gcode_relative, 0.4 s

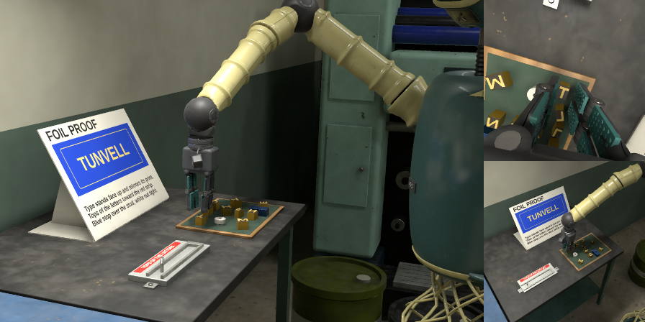R 739 -23 69, 1 1 -100, 94 -33 0, 25. Base. Camera 632 1560 536, 0 -98 -22, -100 -1 2

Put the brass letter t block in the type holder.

G91 G1 X-1.4 Y-1.4 Z-0.9 A0.0 B0.0 C-1.5 S24.9
